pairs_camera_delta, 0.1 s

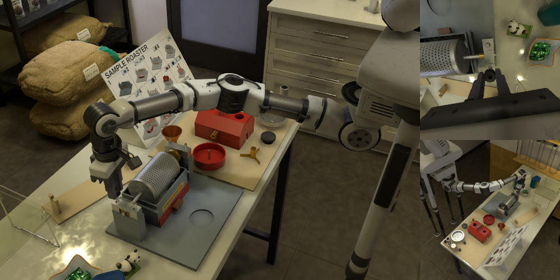R -245 130 1092, 0 78 62, -32 59 -74, 24. Base. Camera 947, 0 -79 -62

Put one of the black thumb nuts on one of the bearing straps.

position x=+0 y=+1 z=+0 grip=-24 | base forward=+0 left=+0 turn_left=+0.0
